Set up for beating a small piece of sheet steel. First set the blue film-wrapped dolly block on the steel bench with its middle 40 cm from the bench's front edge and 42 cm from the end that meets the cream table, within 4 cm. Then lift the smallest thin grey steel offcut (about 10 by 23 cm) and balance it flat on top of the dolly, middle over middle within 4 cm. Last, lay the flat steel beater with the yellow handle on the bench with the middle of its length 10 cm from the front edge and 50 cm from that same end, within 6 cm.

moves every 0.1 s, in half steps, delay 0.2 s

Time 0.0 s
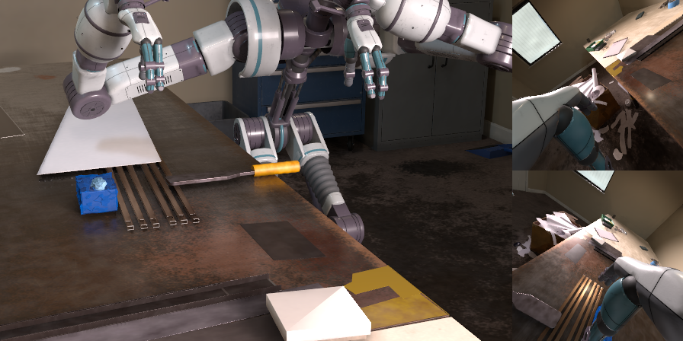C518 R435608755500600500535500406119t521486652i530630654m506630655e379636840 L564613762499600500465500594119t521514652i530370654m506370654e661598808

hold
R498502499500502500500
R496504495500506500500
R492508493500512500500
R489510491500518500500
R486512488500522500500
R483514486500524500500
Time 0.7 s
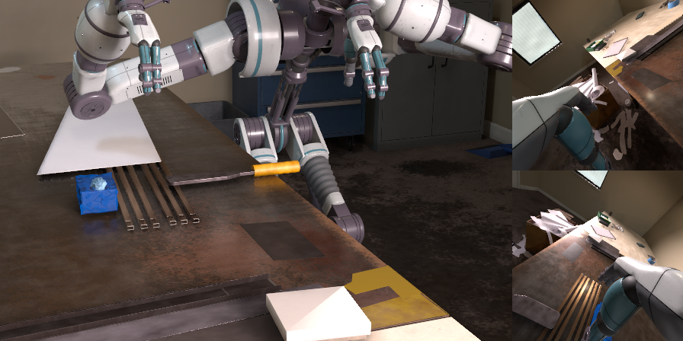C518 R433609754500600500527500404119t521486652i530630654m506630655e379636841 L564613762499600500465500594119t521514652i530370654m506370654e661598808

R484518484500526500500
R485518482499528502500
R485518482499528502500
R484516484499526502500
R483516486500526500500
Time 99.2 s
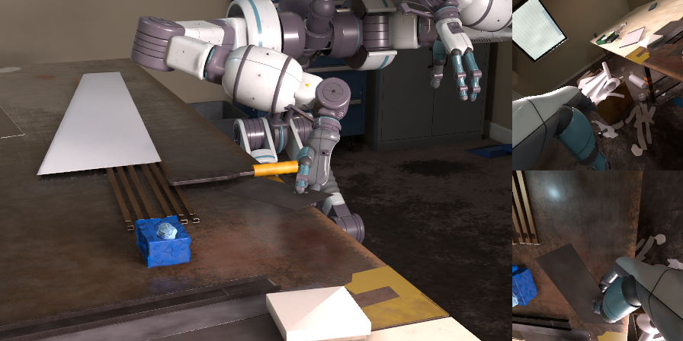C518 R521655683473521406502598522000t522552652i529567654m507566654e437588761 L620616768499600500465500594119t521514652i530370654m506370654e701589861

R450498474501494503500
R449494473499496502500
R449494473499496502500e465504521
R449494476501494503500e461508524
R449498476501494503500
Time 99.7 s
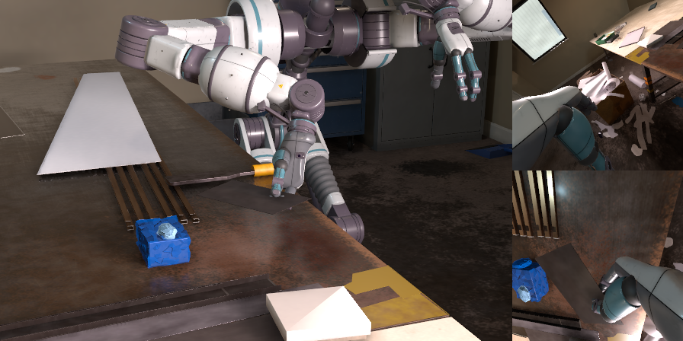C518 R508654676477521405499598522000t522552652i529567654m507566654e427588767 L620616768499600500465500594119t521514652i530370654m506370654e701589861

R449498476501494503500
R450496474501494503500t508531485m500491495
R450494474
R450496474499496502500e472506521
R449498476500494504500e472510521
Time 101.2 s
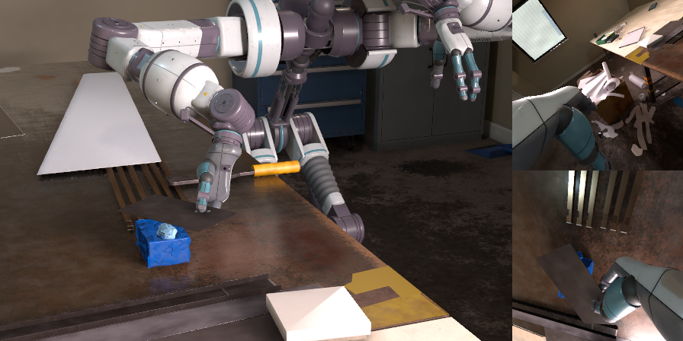C518 R470656656486521403494597522000t522552652i529567654m506566653e410591779 L620616768499600500465500594119t521514652i530370654m506370654e701589861

R496500500
hold
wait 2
R500500500
R501502498e500508500
R501504498
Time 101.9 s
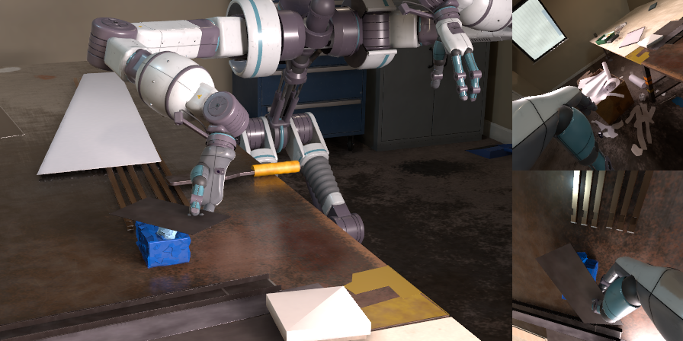C518 R469656655486521403494597522000t522552652i529567654m506566653e409591780 L620616768499600500465500594119t521514652i530370654m506370654e701589861

R500506500
R502506501
R502506501
R502508501
R500508500
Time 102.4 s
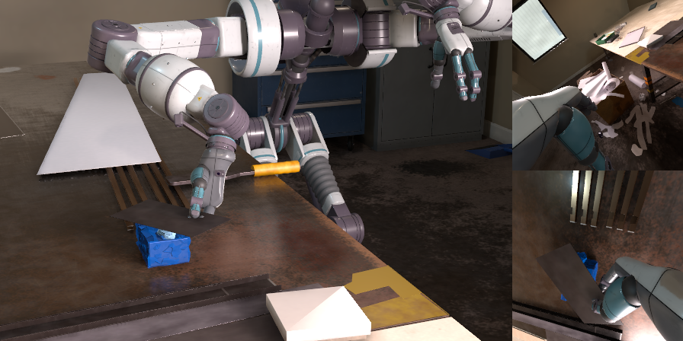C518 R469658654486521403494597522000t522552652i529567654m506566653e410592779 L620616768499600500465500594119t521514652i530370654m506370654e701589861

R500508500
R500508500
R501510498
R501510498
R500510500
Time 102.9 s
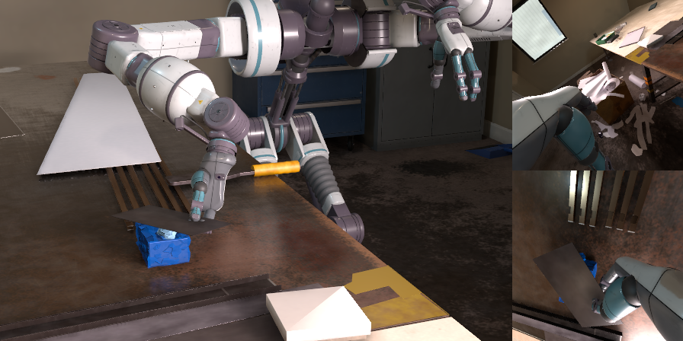C518 R469660654486521403493597522000t522552652i529567654m506566654e410593779 L620616768499600500465500594119t521514652i530370654m506370654e701589861

R498508499
R500508500
R500498500
hold
hold
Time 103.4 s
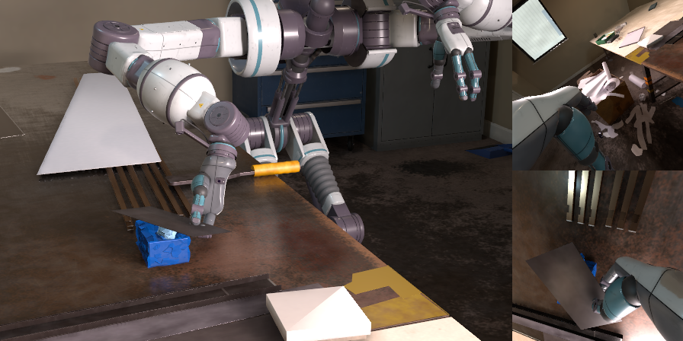C518 R469662654486521403493597522000t521552652i529566654m506568654e410593779 L620616769499600500465500594119t521514652i530370654m506370654e701589861

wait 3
Rt504517493i500486494m500493496
Rt500502500i500499500m500499500
Rt500499500i500501500m500501500
hold
Rt500500499i500500499m500501499
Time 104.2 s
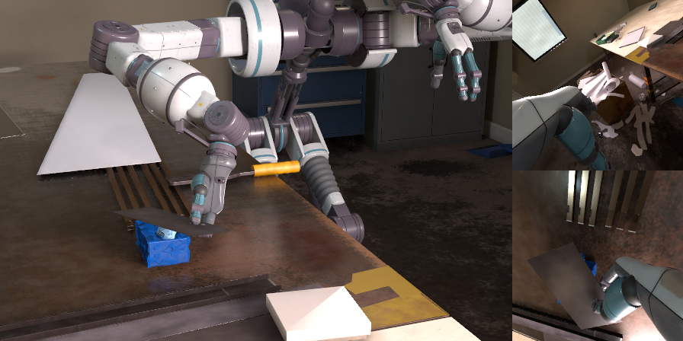C518 R469661654486521403493597522000t521551652i530568655m505569655e410593779 L620616768499600500465500594119t521514652i530370654m506370654e701589861

Rt501499499i500500499
Rt501496500i500504500m500504500
Rt501490501i500509500m500509500
Rt500486501i500512500m500510500
Rt500490501i500508500
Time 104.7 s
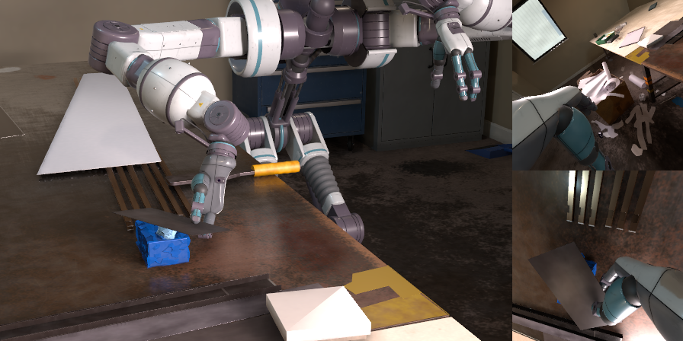C518 R469661654486521403493597522007t522546652i529573654m505573654e410593779 L620616768499600500465500594119t521514652i530370654m506370654e701589861

hold
hold
hold
hold
hold
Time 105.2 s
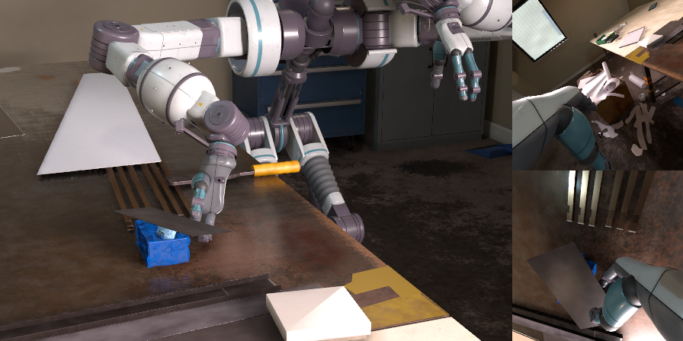C518 R469661654486521403493597522024t522536653i529581654m505581654e410593779 L620616768499600500465500594119t521514652i530370654m506370654e701589861

hold
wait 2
R504500498
R507502495
R511502493
R511502493
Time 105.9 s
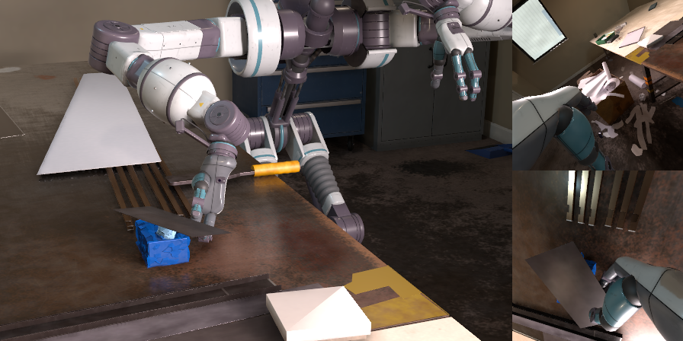C518 R470661654486521403493597522024t522536653i529581654m505581654e411593778 L620616768499600500465500594119t521514652i530370654m506370654e701589861

R510502494
R512502495
R512502495
R512502495
R510502494
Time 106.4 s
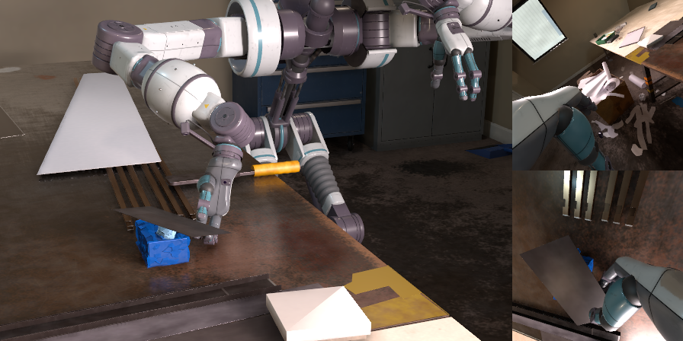C518 R473661652486521403493597522024t522536653i529581654m505581654e414592776 L620616768499600500465500594119t521514652i530370654m506370654e701589861

R510502494
R505502496
hold
hold
Rt500501500m500499500
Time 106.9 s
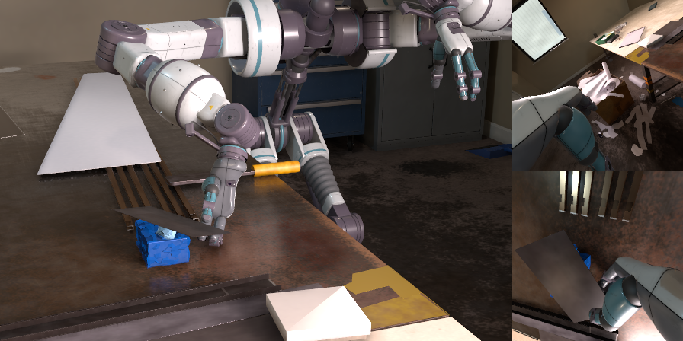C518 R475662651486521403493597522024t522536653i529581654m505580654e415592774 L620616769499600500465500594119t521514652i530370654m506370654e701589861

Rt500504500i500496500m500495500
hold
Rt500504500m500495500
Rt500503500i500496500m500495500
Rt500503500i500496500m500495500
Rt500503500i500496500m500495500
Rt499503500i500496500m500495500
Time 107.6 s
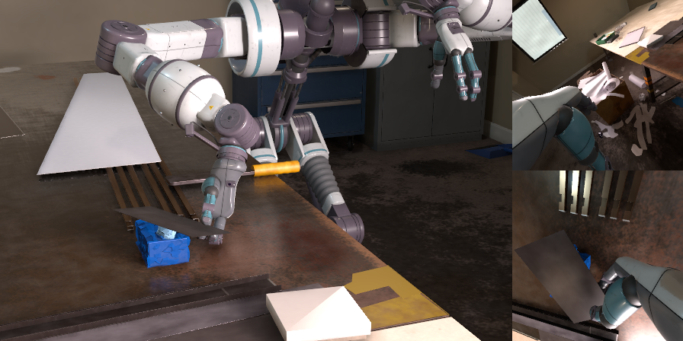C518 R475662651486521403493597522013t522541653i529575654m505573654e415592774 L620616768499600500465500594119t521514652i530370654m506370654e701589861

Rt499503500i500496500m500495500
Rt500503500i500496500m500495500
Rt500504500i500495500
Rt500504500i500495500
Rt500499500i500497500
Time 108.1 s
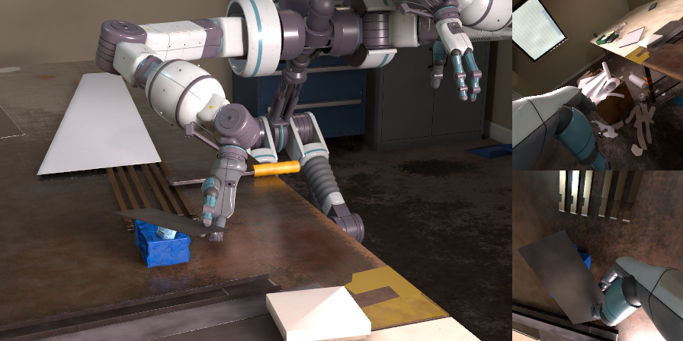C518 R475662651486521403493597522002t521545653i529569654m505566655e415592774 L620616768499600500465500594119t521514652i530370654m506370654e701589861

Rt501512496i500493497m501495497
Rt503525490i500486493m501490495
Rt505535483i499480489m501487493
Rt504533484i499481490
hold
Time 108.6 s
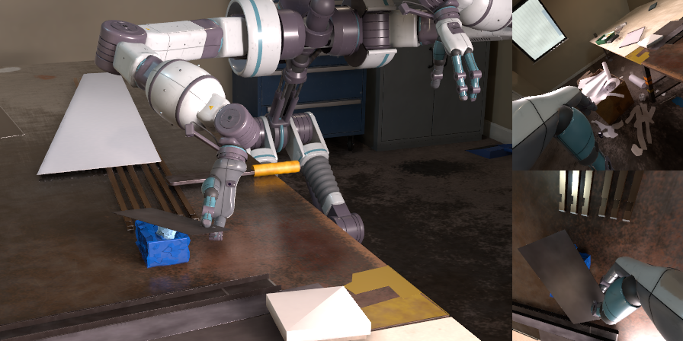C518 R475662651486521403493597522000t522548652i530564653m506565654e415592774 L620616768499600500465500594119t521514652i530370654m506370654e701589861

R500500500t503532486m502486493
hold
hold
hold
R500498500
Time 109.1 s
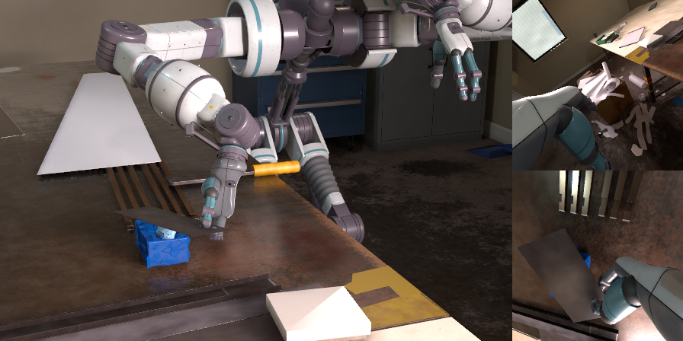C518 R475662651486521403493597522000t522549652i533564653m506565655e415592774 L620616768499600500465500594119t521514652i530370654m506370654e701589861

R499496497
R499494497
R500490496
R499488495
R499488493t504531485i496479490m501486492
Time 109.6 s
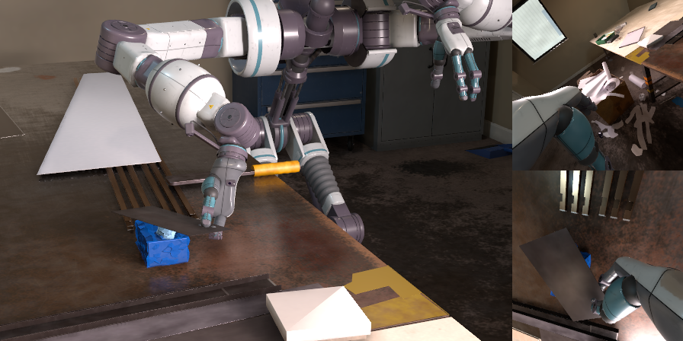C518 R475661650486521403493597522000t522550652i533565653m506565655e416592774 L620616768499600500465500594119t521514652i530370654m506370654e701589861

R498492492
R497494489
R498496487
R498498487
R496498486
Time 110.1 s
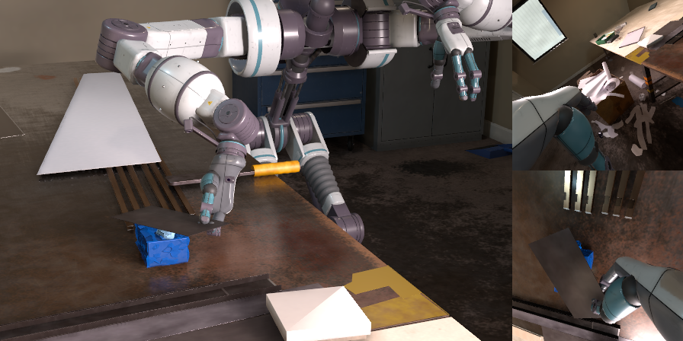C518 R474659648486521403493597522000t523550652i530566654m507564654e417591774 L620616768499600500465500594119t521514652i530370654m506370654e701589861

R495498488
R496498486
R496500486
R498502487
R499504493e501510498
